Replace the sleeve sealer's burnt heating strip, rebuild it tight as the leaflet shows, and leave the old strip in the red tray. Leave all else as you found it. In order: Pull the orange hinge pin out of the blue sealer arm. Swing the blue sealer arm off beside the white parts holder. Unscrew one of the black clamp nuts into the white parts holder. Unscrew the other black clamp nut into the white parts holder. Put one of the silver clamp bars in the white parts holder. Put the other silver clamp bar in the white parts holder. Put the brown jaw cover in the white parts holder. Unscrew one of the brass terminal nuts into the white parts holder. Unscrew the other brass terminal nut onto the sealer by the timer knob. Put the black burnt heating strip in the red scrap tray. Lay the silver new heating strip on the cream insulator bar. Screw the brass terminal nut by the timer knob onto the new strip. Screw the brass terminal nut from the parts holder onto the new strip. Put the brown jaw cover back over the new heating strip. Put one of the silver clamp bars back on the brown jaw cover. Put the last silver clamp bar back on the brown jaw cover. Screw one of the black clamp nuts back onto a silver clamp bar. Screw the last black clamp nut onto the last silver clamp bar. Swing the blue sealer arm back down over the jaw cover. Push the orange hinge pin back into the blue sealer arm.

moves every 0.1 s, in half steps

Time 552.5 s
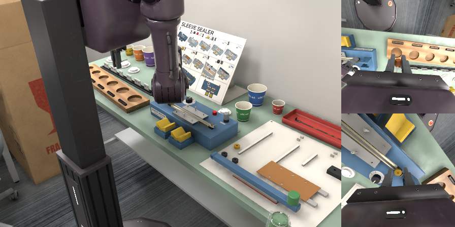C531 R491676559500600500400500503029e493614470 L436647586500600500436500577017e372546603

R504506499500446500500
R504504499500426500500
R504502499500412500500
R504500499500408500500
R504498501500408500500
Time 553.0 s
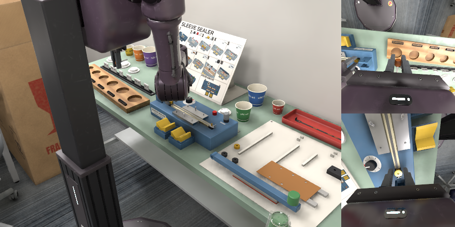C531 R492677560501600500423501437029e496613473 L437647586500600500436500577017e372546603

R502500499500408500500
R502500499501414502500
R502500499498428501500
R501500502500448500500
R498500499500474500500
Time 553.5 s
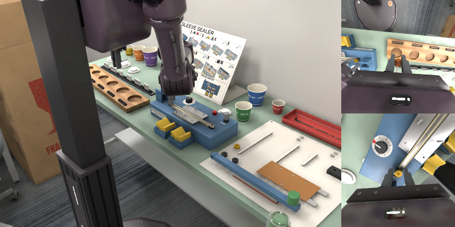C531 R492677561500600500485500401029e500612478 L437647586500600500436500577017e372546603

hold
hold
hold
R501498498
R501498498500500500471
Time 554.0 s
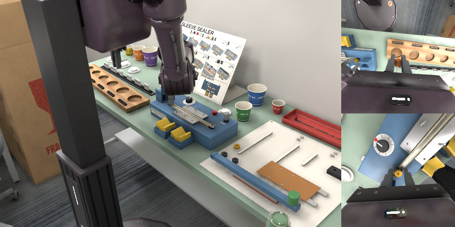C531 R492677561501600500487500401029e500612478 L436647586500600500436500577017e372546603

hold
hold
hold
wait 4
R499502498
R499504498
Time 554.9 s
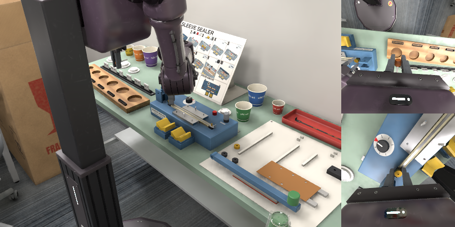C531 R492677561501600500488500401021e500612478 L436647586500600500436500577017e372546603

hold
hold
R499504498501508502500
R499504498501516502500
R499504498500522500500
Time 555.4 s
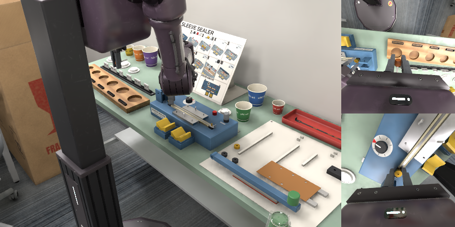C531 R492677561500600500480500402021e499612478 L436647586500600500436500577017e372546603

R499502498502526499500
R499502496502528499500
R499502496500528500500
R499504496500528500500
R499504496500528500500
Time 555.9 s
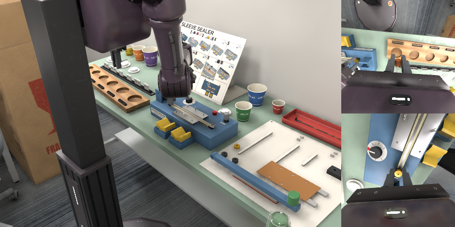C531 R492677560500600500456500410021e498613476 L437647586500600500436500577017e372546603

R499502496500528500500
R499502496500528500500
R499502496500528500500
R499502496500530500500
R499502496500530500500
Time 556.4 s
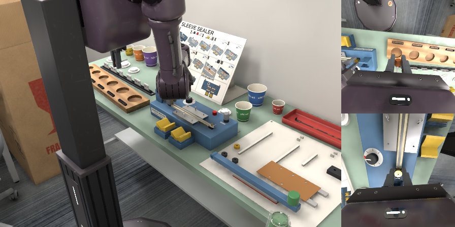C531 R492677560501600500436500423021e497613474 L436647586500600500436500577017e372546603

R499502498500528500500
R499502496500528500500
R499502496500528500500
R499502496500528500500
R499502496500528500500
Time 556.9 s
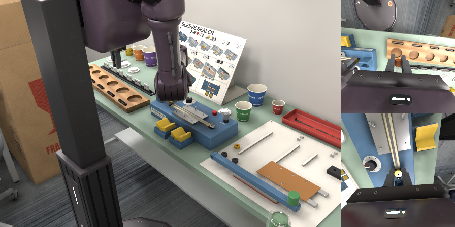C531 R491677560501600500416500445021e496613472 L436647586500600500436500577017e372546603

R499502498502528499500
R499502498502528499500
R499502498500528500500
R499502498500528500500
R499502498500528500500
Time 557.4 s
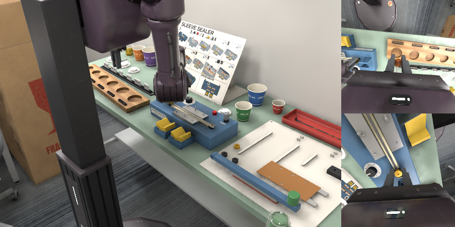C531 R491677560501600500405501469021e495614471 L436647586500600500436500577017e372546603

R499504498500528500500
R499502498502530499500
R499502498502530501500
R499502498501528502500
R499502498500526500500
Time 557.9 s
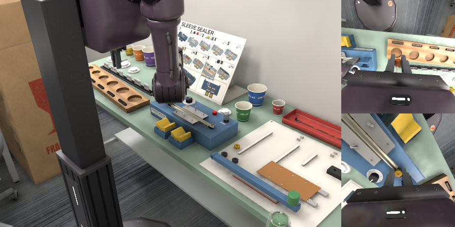C531 R491677560500600500400500495021e494614470 L436647586500600500436500577017e372546603

R498504499500524500500
R498504499500518500500
R499504498500510500500
hold
hold
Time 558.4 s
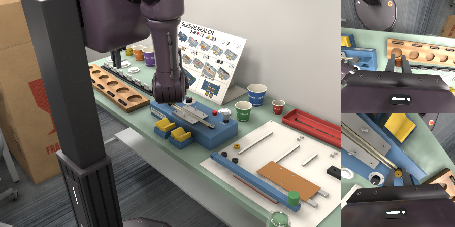C531 R491677559500600500400501506021e494614470 L437647586500600500436500577017e372546603

R499500498 L499494498
hold
hold
L501498496
R499498498 L501494496
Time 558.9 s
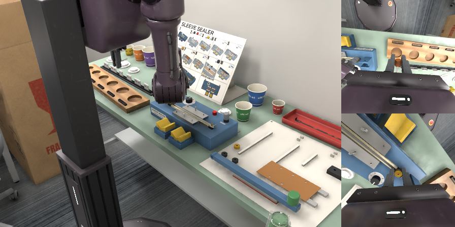C531 R491677559501600500400501506021e494614470 L437646586500600500436500577017e372546603

hold
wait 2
R499498498500500500515
R499498498500500500508
hold
hold
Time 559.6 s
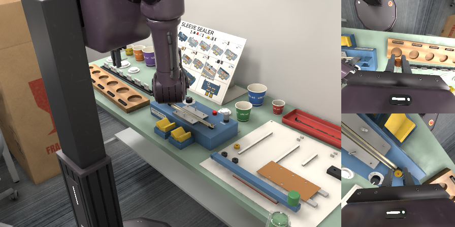C531 R491677560501600499400501506035e494614470 L437645586500600500436500577017e372545603

hold
R501500496
hold
hold
hold
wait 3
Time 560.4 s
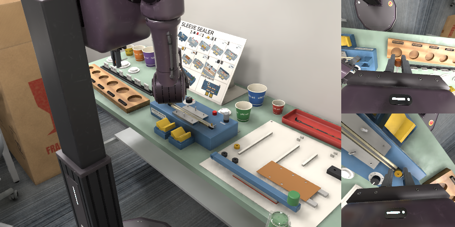C531 R491677559501600499400501506029e494614470 L437645586500600500436500577017e372545603

R499494498
R501490498
hold
hold
hold
R499502498502476499500
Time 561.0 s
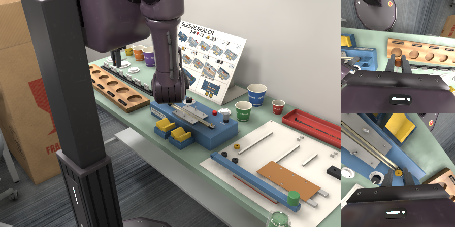C531 R491676559501600499400501506029e493614470 L437645586500600500436500577017e372545603

R501506498502450499500
R504504499500430500500
R504500499498414501500
R502498499500408500500
R502498499500408500500
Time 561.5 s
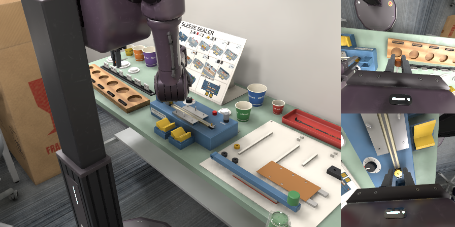C531 R491677560501600500419501441029e496613472 L437645586500600500436500577017e372545603

R504500499500408500500
R502500501501410502500
R502500499498424501500
R502500499498442501500
R501498498500468500500
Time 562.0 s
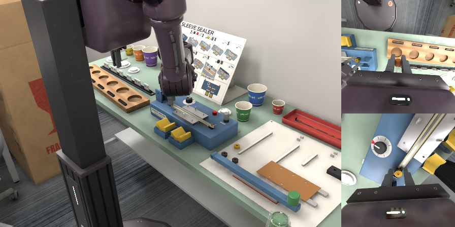C531 R492678561500600500483500401029e499612477 L437645586500600500436500577017e372545603

R499498498
hold
hold
R501498498500500500500
L499498498
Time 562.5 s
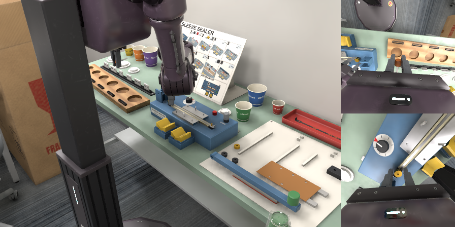C531 R492677561501600500487500401029e500612477 L437645586500600500436500577017e372545603

R499498498500500500471
hold
hold
hold
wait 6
R499502498
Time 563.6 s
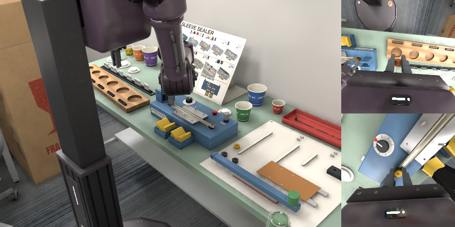C531 R492677561501600500487500401021e500612478 L437645586500600500436500577017e372545603

R499504498
hold
hold
R499504496500508500500
R499504496500516500500
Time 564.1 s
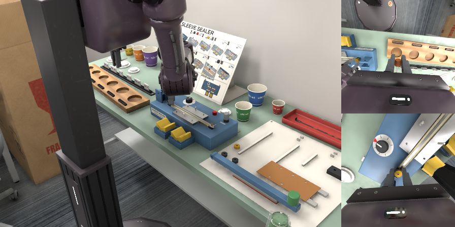C531 R492677561501600500483500401021e500612478 L437645586500600500436500577017e372545603

R499504496500522500500
R499504496500526500500
R499504496502526499500
R499504496502528499500
R499504496501528502500
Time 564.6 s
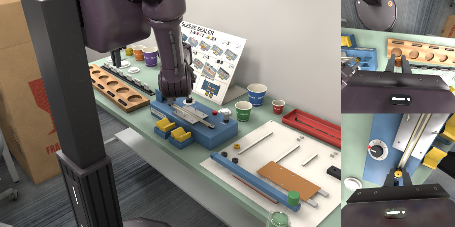C531 R492677560501600500460500408021e498613476 L437645586500600500436500577017e372545603

R499504496501528502500
R499504496500528500500
R499504496500528500500
R499504496500530500500
R499504496500528500500
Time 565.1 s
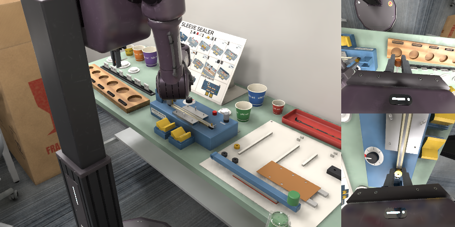C531 R492677560500600500438500422021e497613474 L436645586500600500436500577017e372545603

R499504496500528500500
R498502499500528500500
R498502499500528500500
R498502499500528500500
R498502499502528499500
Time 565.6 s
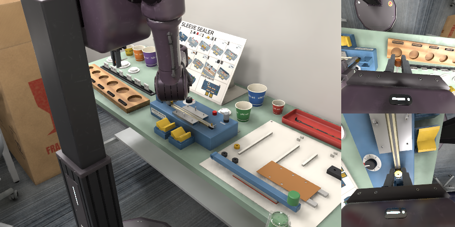C531 R492677560501600500420500441021e496613473 L437645586500600500436500577017e372545603

R498502499502528499500
R498502499500528500500
R498502499500528500500
R498502499502528499500
R498502499502530501500
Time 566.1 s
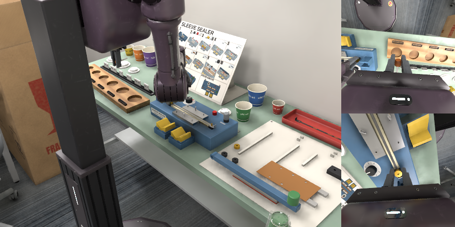C531 R491677560501600500407501464021e495614471 L437645586500600500436500577017e372545603

R498502499501528502500
R499502498500528500500
R499502498500528500500
R498502499502528499500
R498502499502528499500
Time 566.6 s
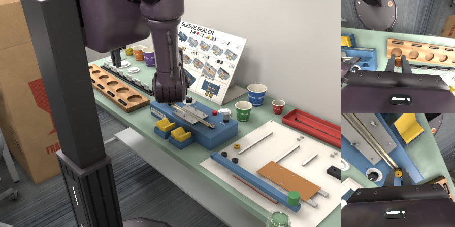C531 R491677559501600500401501487021e494614470 L436645586500600500436500577017e372545603

R498502499500528500500
R498502499500524500500
R498502499500518500500
hold
R499502498502504499500
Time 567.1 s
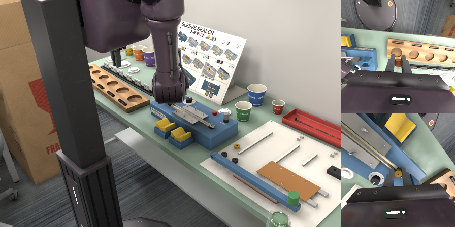C531 R491677559501600499400501505021e494614470 L437645586500600500436500577017e372545603

hold
hold
R499498498 L499494498
hold
hold
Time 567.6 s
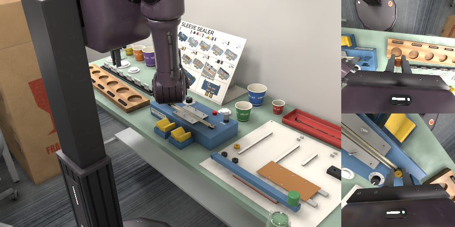C531 R491677559501600500400501506021e494614469 L436645586500600500436500577017e371545603

L501498496
R499498498500500500515
R499498498500500500508
hold
hold
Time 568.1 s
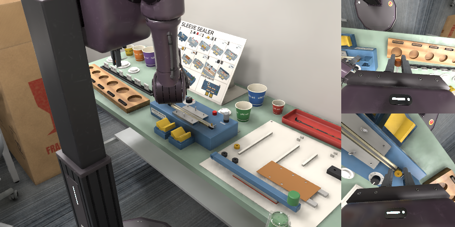C531 R491677560501600500400501506029e494614470 L437645586500600500436500577017e371545603

hold
hold
hold
R501500496
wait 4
R499496498
R499490498
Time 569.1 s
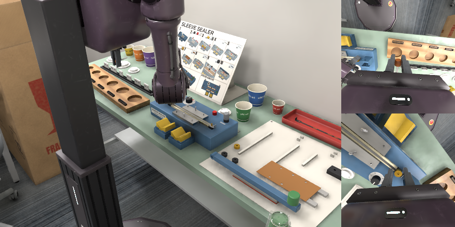C531 R491677559501600500400501506029e494614469 L437645586500600500436500577017e371545603

hold
hold
hold
R501502498500476500500
R503504497500450500500
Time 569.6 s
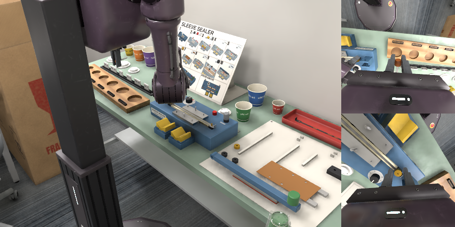C531 R491677560501600500400501493029e494614470 L437645586500600500436500577017e371545603

R504504499501428502500
R504500499501414502500
R502498499500408500500
R502498499500408500500
R502498501500408500500
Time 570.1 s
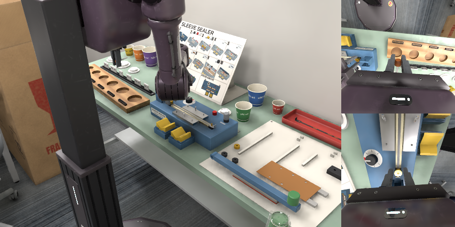C531 R491677560500600500438500422029e496613473 L437645586500600500436500577017e371545603

R502500499500410500500
R504500499500424500500
R502500499500442500500
R502498499500468500500
hold
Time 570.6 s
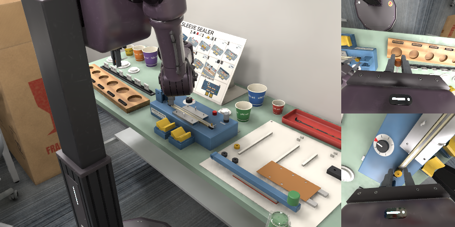C531 R492677561500600500488500401029e499612477 L437645586500600500436500577017e371545603

hold
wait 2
R499500498500500500500
R499502498
R499502498
hold
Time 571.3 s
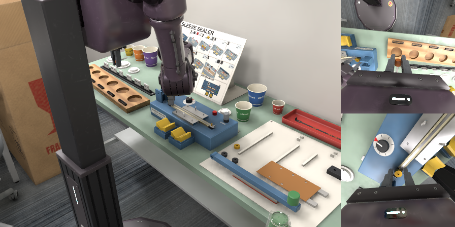C531 R492678561500600500487500401029e500612477 L437645586500600500436500577017e371545603

hold
R501498496500500500471
hold
hold
hold
hold
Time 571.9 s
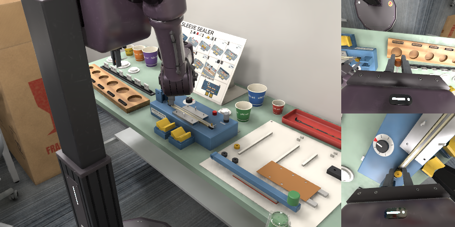C531 R492678561500600500487500401021e500612477 L437645586500600500436500577017e371545603

hold
hold
hold
R499500498500508500500
R499500498500514500500
R499500498500520500500
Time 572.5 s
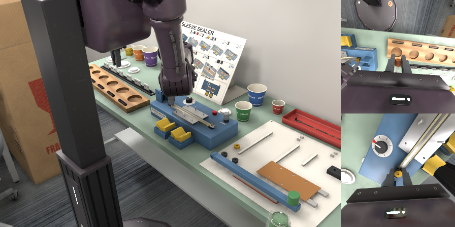C531 R492678561500600500482500402021e499612477 L437645586500600500436500577017e371545603

R499500496500526500500
R499500496500528500500
R499500498500528500500
R499500498500528500500
R499500498500528500500
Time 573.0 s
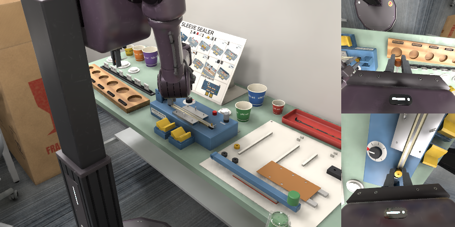C531 R492678560501600500455500411021e498613475 L437645586500600500436500577017e371545603

R499502498502528499500
R499502498502528499500
R499502498501528502500
R499502498500528500500
R499502498500528500500
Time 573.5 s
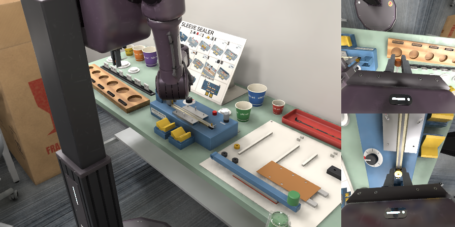C531 R492678560501600499433500426021e496613473 L437645586500600500436500577017e371545603

R499502496502526499500
R499500498502526499500
R499500498500528500500
R499500498500528500500
R499500498500528500500
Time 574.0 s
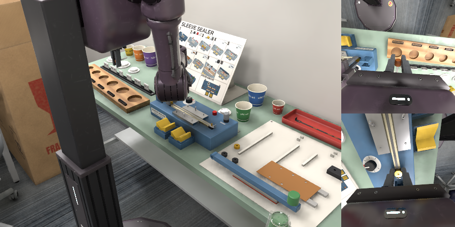C531 R492678560501600500417500445021e496613472 L437645586500600500436500577017e371545603

R499500498502520499500
R500500500502514499500
R500500500500510500500
R500500500500510500500
R500500500500510500500
